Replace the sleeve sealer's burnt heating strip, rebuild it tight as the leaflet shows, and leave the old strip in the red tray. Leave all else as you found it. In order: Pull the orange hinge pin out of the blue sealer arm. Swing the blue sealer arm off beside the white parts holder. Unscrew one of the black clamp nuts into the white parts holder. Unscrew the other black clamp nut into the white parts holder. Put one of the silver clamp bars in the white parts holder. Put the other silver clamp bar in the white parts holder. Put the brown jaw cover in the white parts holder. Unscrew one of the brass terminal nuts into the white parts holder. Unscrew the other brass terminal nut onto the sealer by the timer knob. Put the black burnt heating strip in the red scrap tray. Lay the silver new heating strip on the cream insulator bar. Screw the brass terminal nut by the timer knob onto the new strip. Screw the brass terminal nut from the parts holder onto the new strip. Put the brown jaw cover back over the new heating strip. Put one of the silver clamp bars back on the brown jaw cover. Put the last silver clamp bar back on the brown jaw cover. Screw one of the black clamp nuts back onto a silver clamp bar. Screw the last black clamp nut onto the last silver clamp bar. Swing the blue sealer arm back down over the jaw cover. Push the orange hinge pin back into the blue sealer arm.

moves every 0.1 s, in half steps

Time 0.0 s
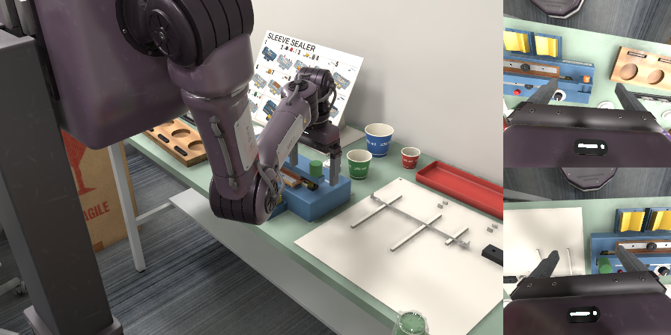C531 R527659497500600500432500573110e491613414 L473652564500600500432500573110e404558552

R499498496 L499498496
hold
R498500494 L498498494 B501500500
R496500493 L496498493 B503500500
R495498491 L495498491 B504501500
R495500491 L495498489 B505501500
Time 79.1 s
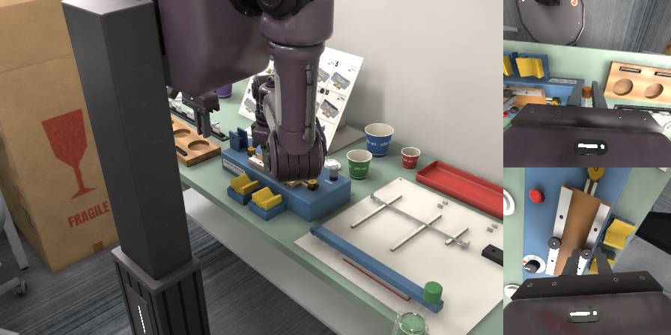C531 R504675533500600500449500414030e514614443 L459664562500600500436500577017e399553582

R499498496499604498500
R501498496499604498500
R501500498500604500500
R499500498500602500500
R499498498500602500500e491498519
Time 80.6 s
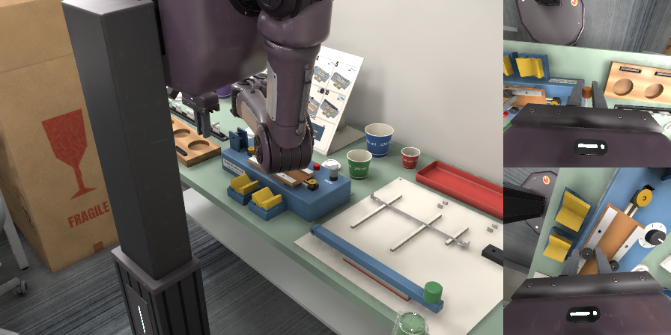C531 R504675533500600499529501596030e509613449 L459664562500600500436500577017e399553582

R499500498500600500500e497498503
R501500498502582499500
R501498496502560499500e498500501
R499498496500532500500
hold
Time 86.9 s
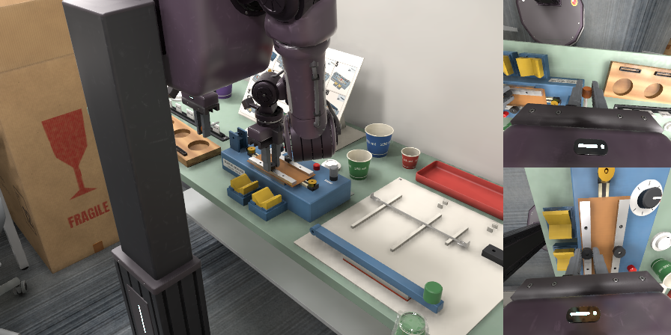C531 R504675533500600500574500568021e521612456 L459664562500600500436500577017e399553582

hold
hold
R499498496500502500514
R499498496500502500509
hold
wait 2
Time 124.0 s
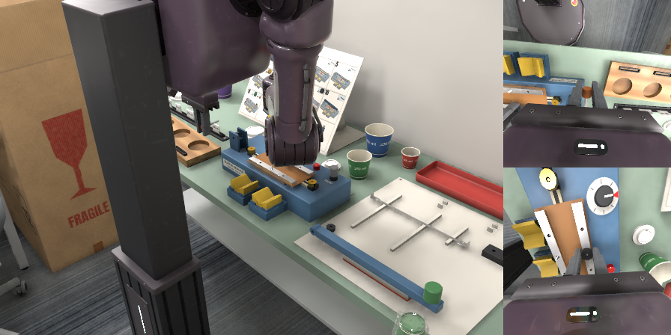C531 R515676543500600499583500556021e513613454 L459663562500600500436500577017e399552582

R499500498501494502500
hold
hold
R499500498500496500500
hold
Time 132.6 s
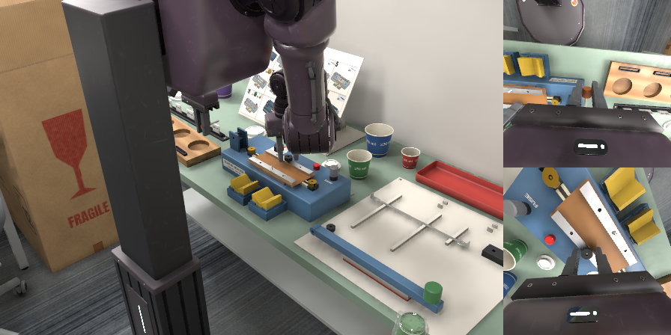C531 R515675543500600499401500487030e521611459 L459663562500600500436500577017e399552582

R501500496500602500500
R501498498499602498500
R499498498501602498500
R499500496502602499500
R501500496502602499500
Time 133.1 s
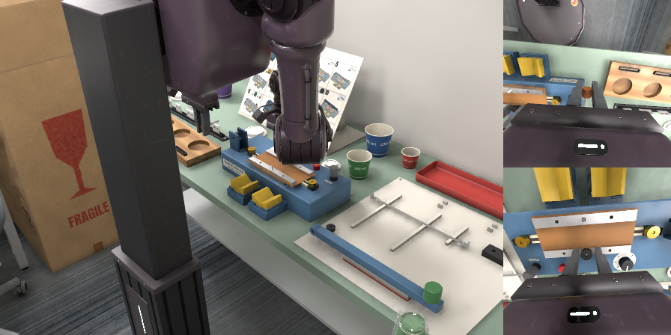C531 R515676543500600500443500582030e517612454 L459663562500600500436500577017e399552582

R501498498500602500500
R499498498500604500500
R500498500502604499500
R499498498501602498500
R499498496499598498500
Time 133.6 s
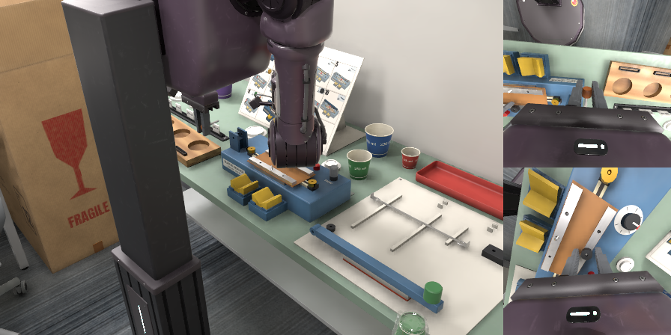C531 R515675543500600500538500593030e514613452 L459663562500600500436500577017e399552582

R499500496500580500500
R499500498500558500500
R499498498500530500500
R499498498
hold
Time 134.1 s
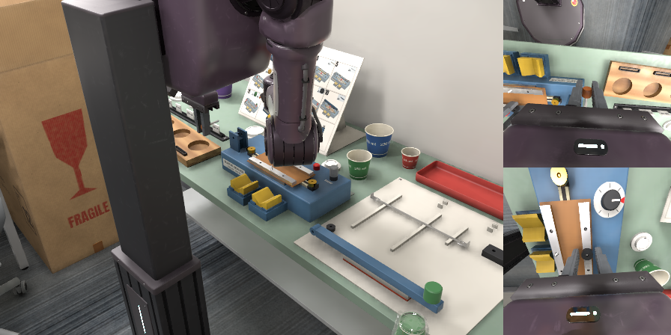C531 R515675543500600499575501566030e513613454 L459663562500600500436500577017e399552582

hold
R499498496502500499470
hold
R501498498500500500500
R501498498
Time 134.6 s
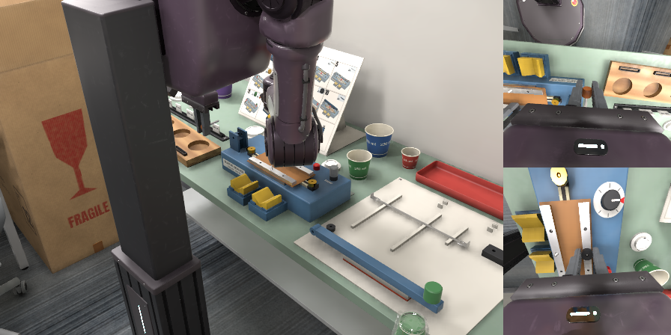C531 R515675543500600500575500566021e513613453 L459663562500600500436500577017e399552582

hold
hold
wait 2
R499498496500478500500
R499498496500452500500
R499500496500426500500
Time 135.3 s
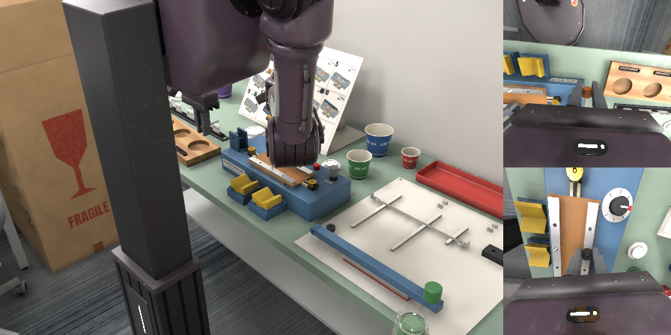C531 R515675543500600500556500583021e513613453 L459663562500600500436500577017e399552582

R499500496500406500500
R499500496500398500500
R499500498500398500500
R499500498500398500500
R499500498500398500500
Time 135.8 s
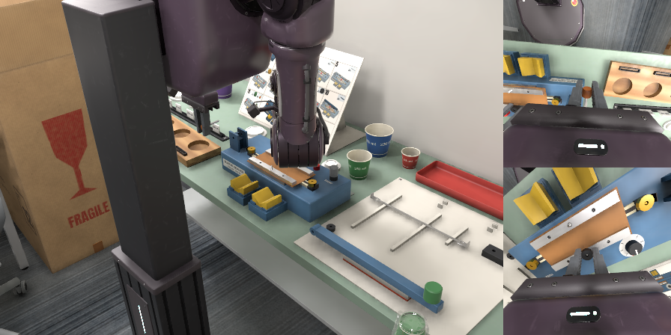C531 R515675543500600500464500593021e515613452 L459663562500600500436500577017e399552582

R499500498500396500500e516496518
R499500498500396500500
R499500498500396500500
R500500500500396500500
R500500500500398500500
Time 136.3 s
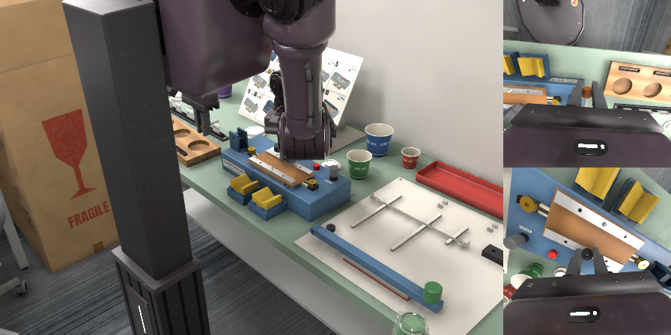C531 R515675543500600500402500520021e519612456 L459663562500600500436500577017e399552582

R498500501500398500500
R498500501500396500500
R498500501501396502500e535484533
R498500501501398502500
R498500501500398500500
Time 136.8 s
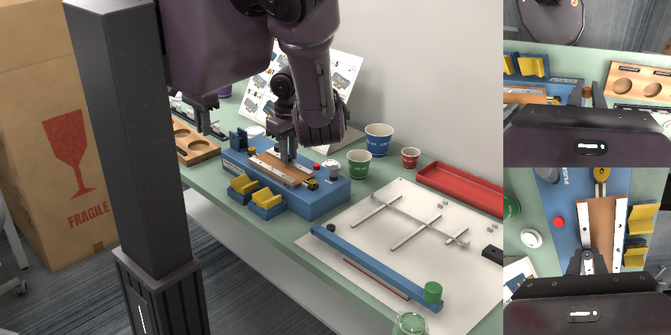C531 R516675543500600500430500429021e526608464 L459663562500600500436500577017e399552582

R498502499502396499500
R498502499502396501500
R498500499501398502500
R498500499500398500500
R498500499500396500500
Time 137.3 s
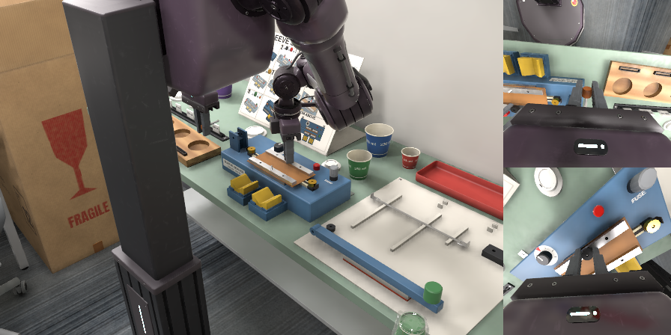C531 R515675543500600500521500402021e538602471 L459663562500600500436500577017e398552582

R497500497500396500500
R497500497500398500500
R497500497500398500500
R497500497500396500500e518478518
R497500497500396500500
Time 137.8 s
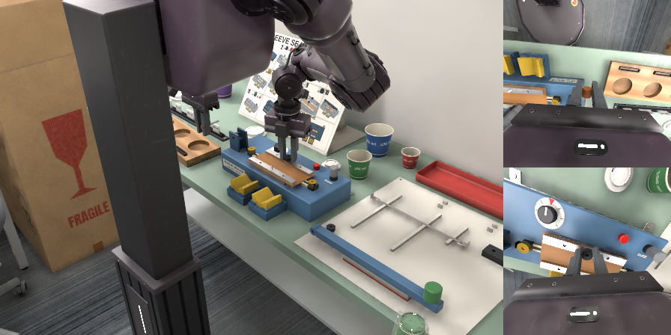C531 R515675543500600500589500455021e546595475 L459663562500600500436500577017e398552582

R499500496500396500500
R499500496500396500500
R499500496500398500500
R499500496500402500500
R499500496498418501500
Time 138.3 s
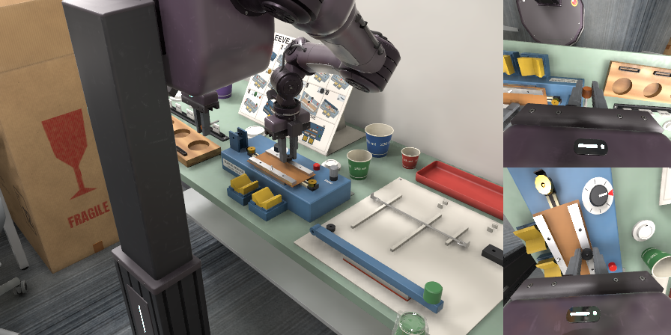C531 R515675543500600500583500556021e551588480 L459663562500600500436500577017e398552582

R499500496498440501500
R501500496500468500500
hold
hold
R501498496500500500500 L501492496
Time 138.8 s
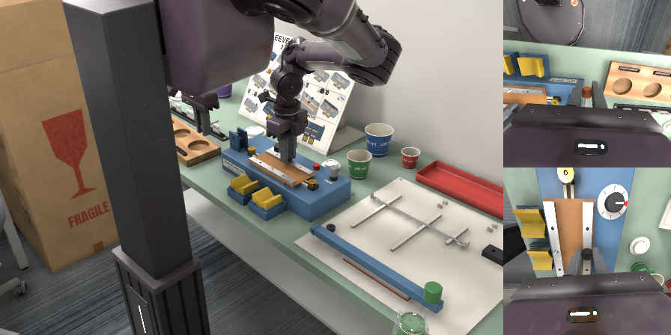C531 R515675543500600500570500572021e552586482 L459663562500600500436500577017e399552582

hold
hold
hold
R501498496500502500514
R501498496500502500509
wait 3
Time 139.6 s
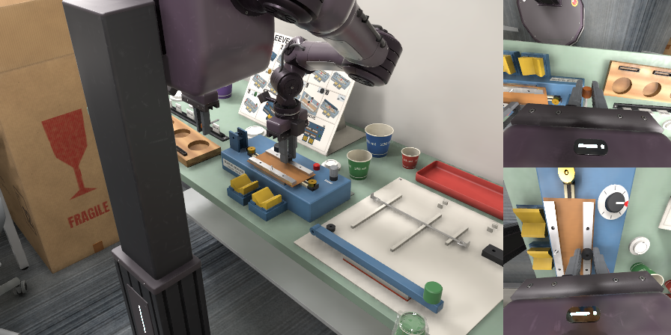C531 R515675543500600499569501572029e553586482 L459662562500600500436500577017e398552582

hold
R500498500 L499500498
hold
hold
R499498498500502500500
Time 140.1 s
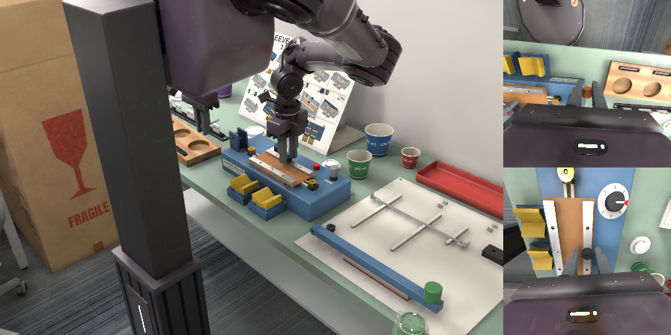C531 R515675543500600500570501572030e552586482 L459662562500600500436500577017e398552582

hold
hold
R499500498500522500500
R499500498500548500500
R499498496502574499500
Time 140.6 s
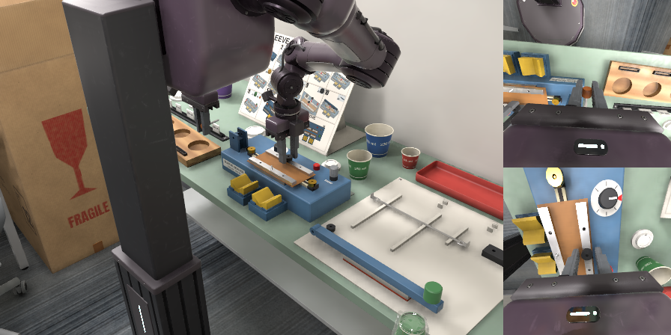C531 R515675543499600499582501558030e551587481 L459662562500600500436500577017e398552582

R501498496502592499500
R501498496500600500500
R501500498500604500500
R499500498500604500500
R499500496500604500500e473526485
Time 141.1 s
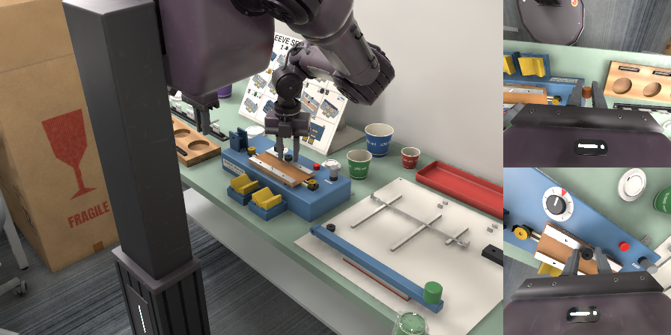C531 R515675543499600500595501467030e548593477 L459662562500600500436500577017e398552582

R499500496500604500500
R501498496499602498500
R499498498499602498500
R499498498500604500500
R499498498500604500500
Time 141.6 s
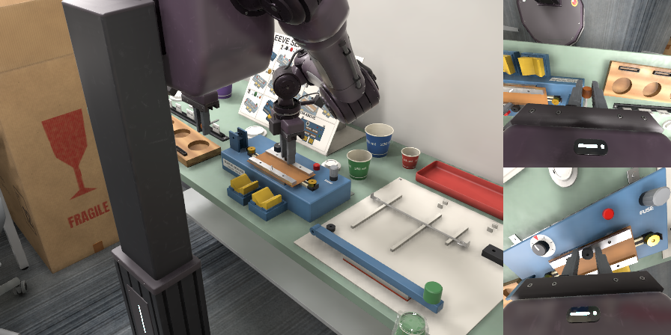C531 R515675543500600500524500403030e541600472 L459662562500600500436500577017e398552582

R501498498500604500500e463524482
R499498496502604499500
R497498497501602498500e448528472
R499498498499602498500
R499500496500604500500
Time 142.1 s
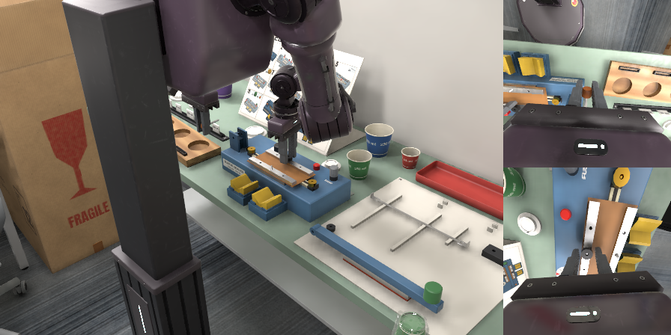C531 R515675543500600500432500427030e528607465 L459662562500600500436500577017e398552582

R501500498502604499500
R501500498500602500500
R501498498500602500500
R499498498502602499500
R501500496501602498500
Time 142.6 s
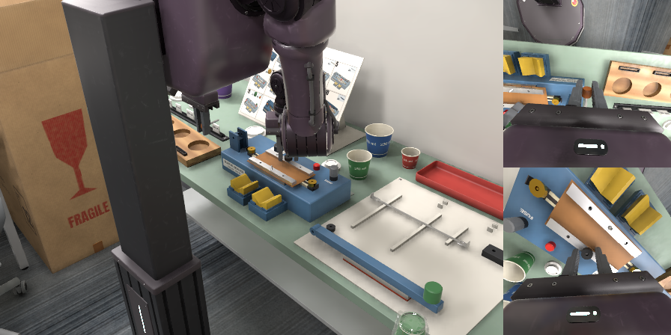C531 R515675543500600500402500517030e520611458 L459662562500600500436500577017e398552582

R501500496499602498500
R499498498500602500500
R499498498502602499500
R499498498502602499500
R499498498502602499500
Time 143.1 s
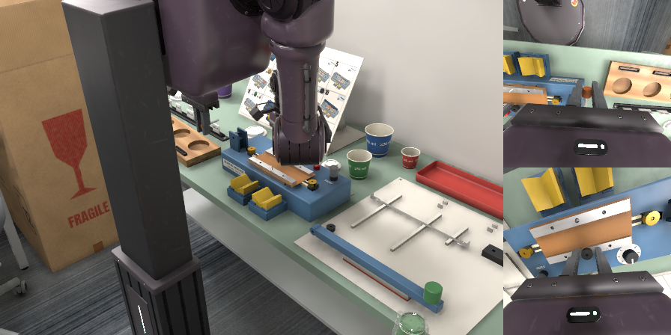C531 R516675543500600499460501592030e516613453 L459662562500600500436500577017e398552582

R499498498500604500500
R501498498500604500500
R499500496499602498500
R499500496501598498500
R499498498502580499500
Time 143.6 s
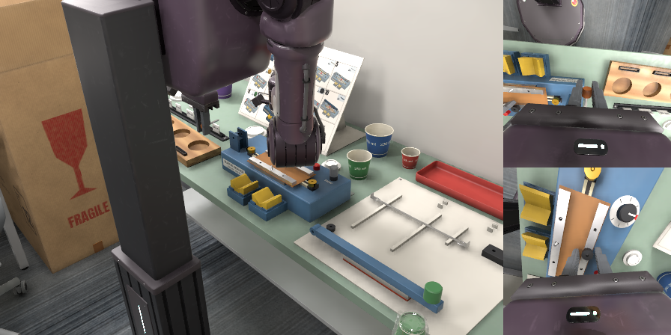C531 R515675543500600499554501584030e514613453 L459662562500600500436500577017e398552582

R499496498500558500500
R499498498500530500500
hold
hold
hold
R501498498500500500470
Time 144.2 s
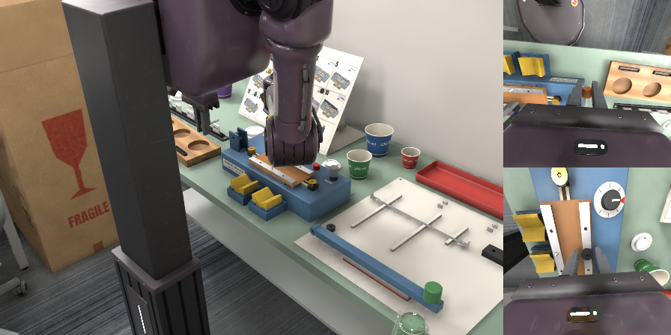C531 R515675543500600500575501566030e513612453 L459662562500600500436500577017e398552582

hold
hold
hold
hold
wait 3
R499498498500478500500
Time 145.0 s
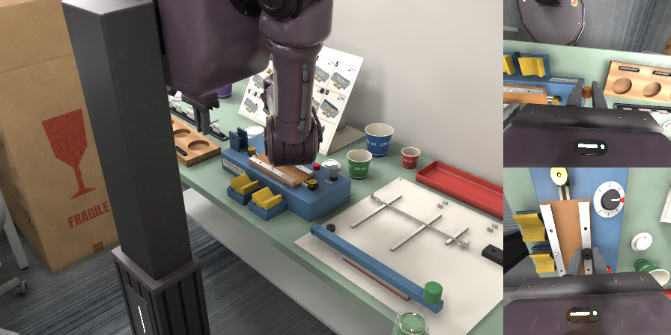C531 R515675543499600500575501566021e513612453 L459662562500600500436500577017e398552582

R499498496500452500500
R499498496502426499500
R499498496502408499500
R499498496500398500500
R501498498500396500500
